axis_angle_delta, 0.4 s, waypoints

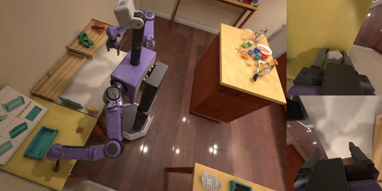R 382 -249 973, 0 0 -100, 100 5 0, 94. L 199 635 815, 0 0 -100, -98 -20 0, 51. Base. Camera -180 543 1865, 11 -49 -86, -89 -43 13

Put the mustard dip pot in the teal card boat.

right position: 0.0 0.0 0.0
left position: 1.3 0.1 4.3; rotation: 0.74 -0.65 -0.17 0.1; gripper: 4.3
base: 0.0 0.0 0.0
